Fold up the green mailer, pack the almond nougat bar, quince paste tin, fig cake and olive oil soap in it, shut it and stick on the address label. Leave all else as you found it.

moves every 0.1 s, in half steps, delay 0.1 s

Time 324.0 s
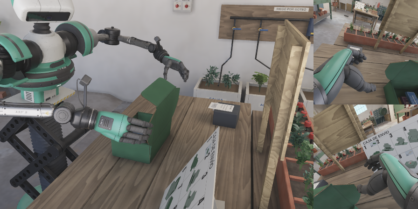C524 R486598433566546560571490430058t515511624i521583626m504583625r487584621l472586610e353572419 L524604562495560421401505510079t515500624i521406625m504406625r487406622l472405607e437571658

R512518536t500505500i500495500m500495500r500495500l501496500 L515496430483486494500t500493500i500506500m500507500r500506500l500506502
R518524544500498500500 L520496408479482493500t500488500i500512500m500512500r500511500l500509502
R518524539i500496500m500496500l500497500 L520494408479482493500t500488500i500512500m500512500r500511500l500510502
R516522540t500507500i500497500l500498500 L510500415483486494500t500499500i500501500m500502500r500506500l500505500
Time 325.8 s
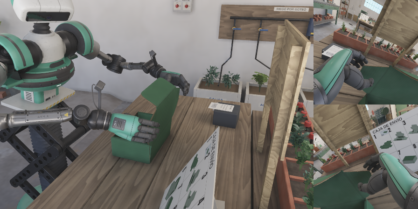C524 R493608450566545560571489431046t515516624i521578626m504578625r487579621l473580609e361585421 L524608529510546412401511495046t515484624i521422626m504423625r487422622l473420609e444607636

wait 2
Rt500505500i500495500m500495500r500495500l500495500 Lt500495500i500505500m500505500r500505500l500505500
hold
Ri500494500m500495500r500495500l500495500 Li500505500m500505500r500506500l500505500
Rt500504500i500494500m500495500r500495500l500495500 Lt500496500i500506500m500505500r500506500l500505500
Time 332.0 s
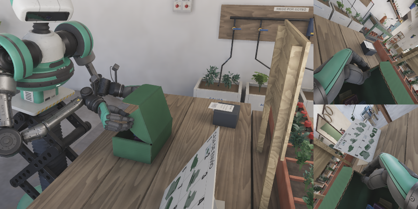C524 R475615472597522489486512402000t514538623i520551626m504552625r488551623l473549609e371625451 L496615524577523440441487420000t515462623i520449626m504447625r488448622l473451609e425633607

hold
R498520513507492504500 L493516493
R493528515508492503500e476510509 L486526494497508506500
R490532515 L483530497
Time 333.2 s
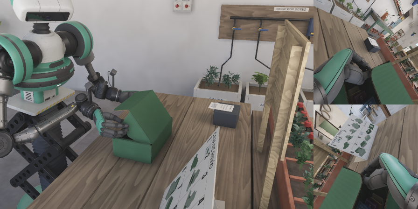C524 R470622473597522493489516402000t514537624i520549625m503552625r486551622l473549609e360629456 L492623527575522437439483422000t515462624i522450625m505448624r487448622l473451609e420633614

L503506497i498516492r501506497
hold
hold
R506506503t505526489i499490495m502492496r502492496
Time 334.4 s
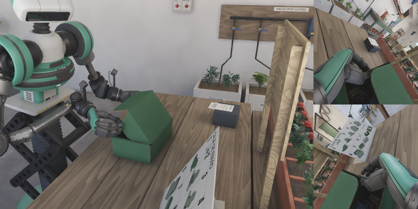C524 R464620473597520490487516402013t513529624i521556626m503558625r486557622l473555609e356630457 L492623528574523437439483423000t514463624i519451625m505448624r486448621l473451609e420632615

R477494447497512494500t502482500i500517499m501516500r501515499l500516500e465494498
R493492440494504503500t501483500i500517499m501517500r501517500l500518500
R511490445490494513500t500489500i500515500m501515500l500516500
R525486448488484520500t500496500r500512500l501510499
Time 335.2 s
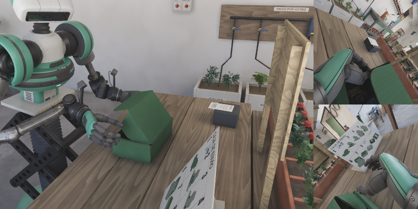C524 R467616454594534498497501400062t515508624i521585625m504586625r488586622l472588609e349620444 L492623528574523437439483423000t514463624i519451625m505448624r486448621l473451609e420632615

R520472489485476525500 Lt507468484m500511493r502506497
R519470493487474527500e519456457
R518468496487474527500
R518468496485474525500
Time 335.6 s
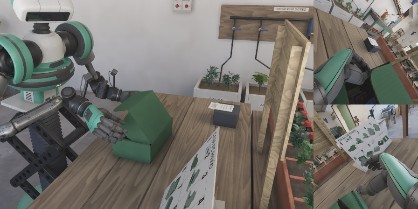C524 R470612453587549508513493401063t515508624i521586625m504586625r488586622l472588609e353612435 L492623528574523437439484423000t514463624i519451625m503448624r487448621l473451609e420633615

R517468497485474525500
R518470499485476525500
R520472500485476525500
R517476509485474525500
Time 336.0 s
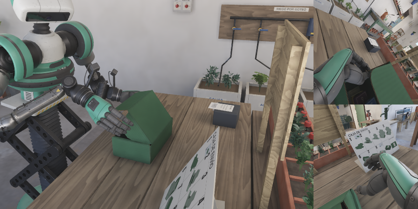C524 R473606452574565517533487406063t515508624i521586625m504586625r488586622l472588609e358605429 L492623528574523437439484423000t514463624i519451625m503448624r487448621l473451609e420633615

R514478520485474525500
R514480529485474525500
R515480533484476527500
R513480537485476528500
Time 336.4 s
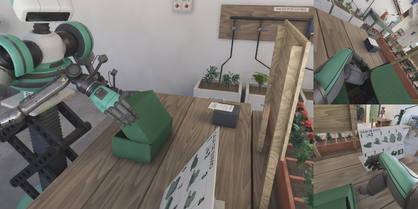C524 R476601457554581521554486417063t515508624i521586625m504586625r488586622l472588609e367601427 L492623528574523437439484423000t514463624i519451625m503448624r487448621l473451609e420633615

R512480538487474527500e562476504
R512480538485474525500e559466501
R513480540485474525500
R513484546485474525500
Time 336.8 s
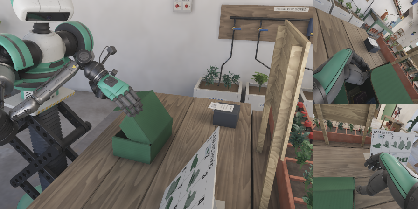C524 R478597465534592520570489430063t515508624i521586625m504586625r488586622l472588609e380596428 L492623528574523437439484423000t514463624i519451625m503448624r487448621l473451609e420632615

R513486551485476525500
R514492561485476525500
R516498571485474525500
R516500574485474525500
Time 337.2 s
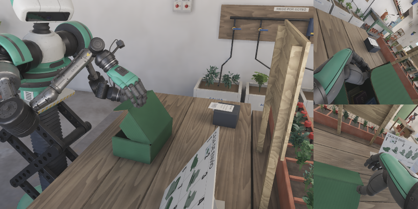C524 R480595476513598514583497445063t515508624i521586625m504586625r488586622l472588609e395592433 L492623528574523437439484423000t514463624i519451625m503448624r487448621l473451609e420633615

R516504574487476524500e569470542
R517522581488478522500e560472542 Li500515493
R517538581490482518500
R512530555494488511500
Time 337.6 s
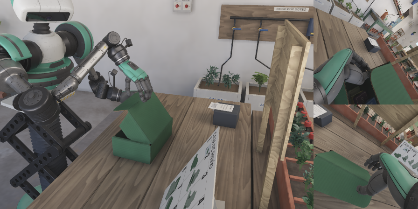C524 R482597490496600507590507458063t515508624i521586625m504586625r488586622l472588609e410586442 L492623528574523437439484423000t514463624i520451625m503448624r487448621l473451609e420633615

Li499514494
R500500500500500500500
hold
R500500500 Lt506468484i502517492r501505498
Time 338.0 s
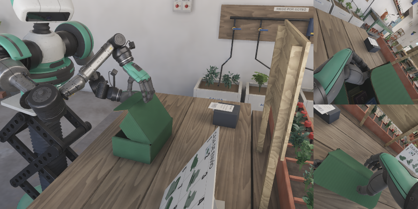C524 R483601497490599503592510462063t515508624i521586625m504586625r488586622l472588609e414586446 L492623527574523437439484423000t515463624i517451625m503448624r487449621l473451609e420633615

hold
R500504500
R499514501500502500500 Lt505468484i500515493
R496524501500504500500
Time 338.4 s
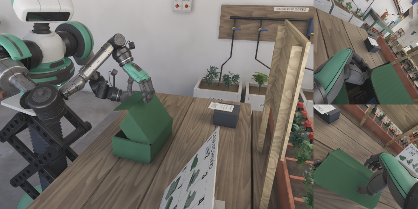C524 R483602497491600503592510462063t515508624i521586625m504586625r488586622l472588609e414586446 L492623528574523437439484423000t515463624i520451625m503448624r488449621l473451609e420633615

R496526501
R497522500
R499520501
R500518500
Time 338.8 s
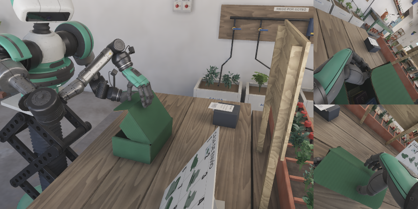C524 R482606498491600503591510461063t515508624i521586625m504586625r488586622l472588609e412589446 L492623528574523437439484423000t515463624i520451625m503448624r488449621l473451609e420633615

R500518500
R499516499
hold
R500504500
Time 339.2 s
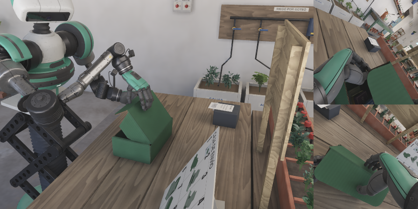C524 R482610498490599503591510461062t515508624i521586625m504586625r488586622l472588609e411590446 L492623528574523437439483423000t515463624i520451625m503448624r488449621l473451609e420633615

hold
Li499514493m502512493
Lt503478491i500509496m501508496r500503498
L501502499t500495498i498502499m500502499r500501500
Rt500500501 Lt499500500i497499500m500499500r500499500l500499500
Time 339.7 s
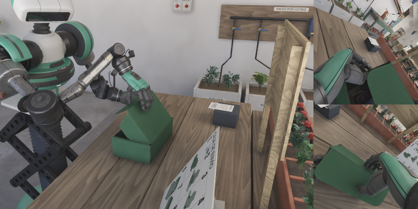C524 R482610498490599503591510461063t515508624i521586625m504586625r488586622l472588609e411591446 L492624527574523437439483423000t516463624i524451625m503448624r488449621l473451609e420633615

L500502500t500501500i499499500m500498500r500498500l500498500
L496500501t500501500i500498500m500497500r500497500l500497500
Rt500501500 L481498512497498497500t500502500i500498500m500497500r500496500l500497500
L470496523497494494500t500506500i500490500m500493501r500491500l499492500e484496521
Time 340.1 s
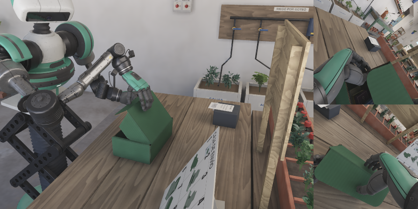C524 R482610498490599503591510461064t515507625i521586625m504586625r488586622l472588609e411591446 L492624528573523436438483423004t515466624i521448625m503445624r487447621l473449609e420633616

Rt500502500 L465496530499492493500t500511500i499481500m500488501r500486501l500484500
L474496533497490494500t500511500i500484500m501486501l500481500
L495498547497488494500t500507500i500490500r500490500
Rt500502499 L517496555499488493500t500502500l500493500e499482537
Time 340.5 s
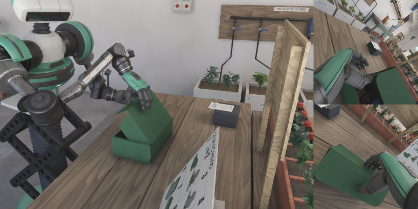C524 R482610498491599503591510461063t515507625i521586625m504586625r488586622l472588609e411591446 L486623534577519439442484420027t515475624i520432625m503434625r487434622l472433610e416632621

L532496553506490492500r500497500
L540496545513494493500
Rt500502500 L548496529524500493500
L553496518534506492500
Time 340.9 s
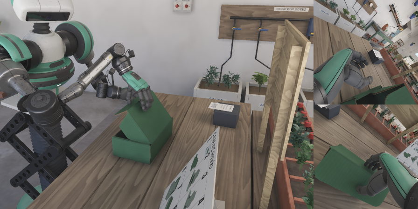C524 R482610498491599503591510461063t515508624i521586625m504586625r488586622l472588609e411590446 L493622545582518446446492416033t515477624i521429625m504429625r487429622l472427610e417628628

L556496512537508492500e541476519
L552496511537508492500
Rt500503500 L545496506537506492500
L535498502537508492500
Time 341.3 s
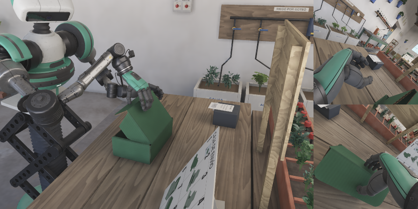C524 R482610498490599503591510461063t515508624i521586625m504586625r488586622l472588609e411591446 L504622548581527447442517420033t515477624i521429625m504429625r487429622l472427610e424623632

L531498501537508492500
Rt501503501 L531498501537508492500e530478510
L531498501537508492500
L531498501537508492500
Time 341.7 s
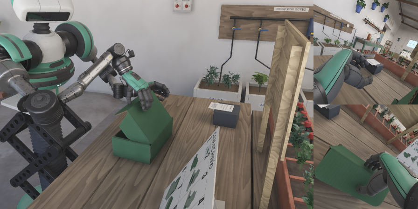C524 R482610498491599503591510461062t515508624i521586625m504586625r488586622l472588609e411591446 L511622548580536451440541431033t515477624i521429625m504429625r487429622l472427610e430620634

L531498501537508492500
L533498499536508491500
L531500501537508492500
L528500501533506494500
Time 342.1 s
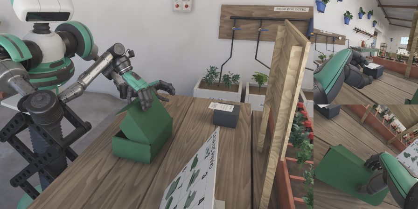C524 R482610498491599503591510461062t515509625i521586625m504586625r488586622l472588609e411591446 L518622548579543457439561448033t515477624i521429625m504429625r487429622l472427610e434616635

L517500500518504496500
Rt500502499
hold
hold
R496506501495500486500t500501500i500496500m500496500r500496500l500496500
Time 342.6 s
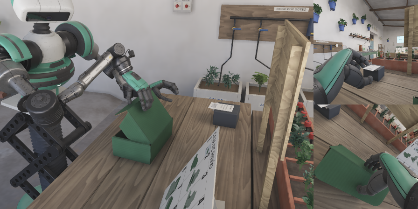C524 R482610498491599503591510461062t515509624i521586625m504586625r488586622l472588609e411591446 L521622548579546461440568458033t515477624i521429625m504429625r487429622l472427610e436614636

R491514503488500470500t500500501i500495500m500495500r500495500l500495500
R491518503484500463500i500495500m500495500r500495500l500496500
R491520503485500464500t500501500i500495500m500495500r500495500l500496500e475510480
R491520503486500469500t500507500i500497500m500499500r500495500l500495500
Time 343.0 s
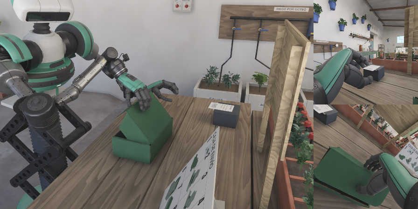C524 R482612498507600496592492461059t515507625i521581625m504581625r488581622l472583609e408593443 L521622548579546461440567457033t515477624i521429625m504429625r487429622l472427610e436614636

R491520503488500473500t500509500i500498500
R490522504491500476500t500510500i500497500m500498500r500496500l500496500
R487524504490500479500r500497500l500497500
R486526505490500479500
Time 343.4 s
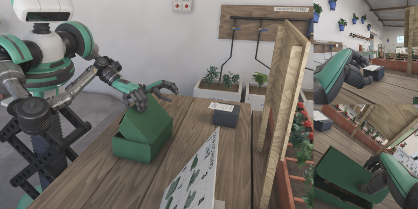C524 R480615498527596488588471462051t515513624i521578625m504579625r488576622l472578609e404595441 L521622548579546461440567457033t515477624i521429625m504429625r487429622l472427610e436614636

R486528505492500480500
R490520504495500489500
Rt501507499i500495499m500496499l500497500
R500504500499500499500
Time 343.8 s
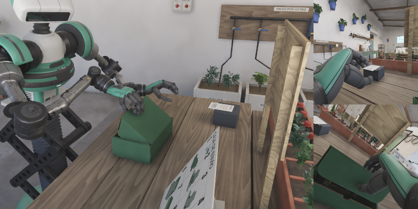C524 R478619499539591483583458464049t515514624i521577625m504578626r488575622l472576609e401598440 L521622548579546461440567457033t515477624i521429625m504429625r487429622l472427610e436614636

Rl500497500
Ri500496500r500498500
R500504500
R496512501497502494500t500507500
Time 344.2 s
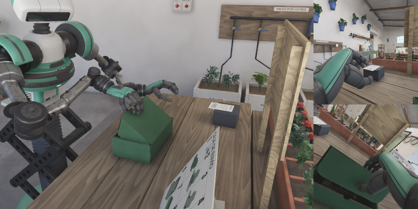C524 R478619499540590483583457465047t515514624i521576625m504576625r488575622l472573609e401598440 L521622548579546461440567457033t515477624i521429625m504429625r487429622l472427610e437614636

R491520503495502486500
R490524504493500481500m500498500
R490526504492500483500
R491526503492500483500t501505500i500497500e493508501
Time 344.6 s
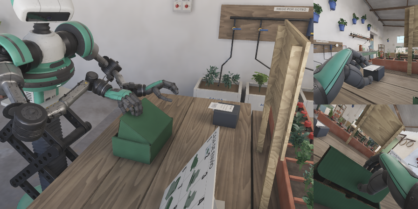C524 R477622500547586480579449466046t514514624i521576625m504576625r488574622l472572609e399600440 L521622548579546461440567457033t515477624i521429625m504429625r487429622l472427610e436614636

R491526503493500484500t501503500i500498500m500499500
R494516503496500490500t500502500
Ri500499500
Rt500502500
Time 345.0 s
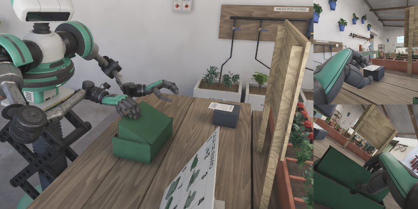C524 R476625501555580476574440469047t515514625i521576626m504576625r488574622l472572609e398602441 L521622548579546461440567457033t515477624i521429625m504429625r487429622l472427610e436614636

R501502499
R500502500501500501500
R496502501504500510500t500501500i500499500m500499500r500499500
R490504507508500520500t500499500i500501500m500501500r500501500l500501500
R486506508511500526500i500501500m500501500r500502500l500502500
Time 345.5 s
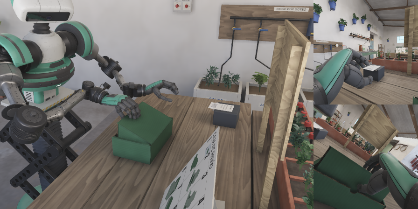C524 R475626501553581477575442468049t515512625i521576626m504576626r488574622l472572609e398602441 L521622548579546461440567457033t515477624i521429625m504429625r487429622l472427610e436614636

R483508508512500527500t500498500i500502500m500502500r500502500l500503500
R484510507510500521500t500497500i500502500m500502500r500502500l500503500
R489514505507500516500t500495500i500506500m500505500r500507500l500507500
R491520503504500510500t500491499i500512499m500511499r500514500l501514500e500500500
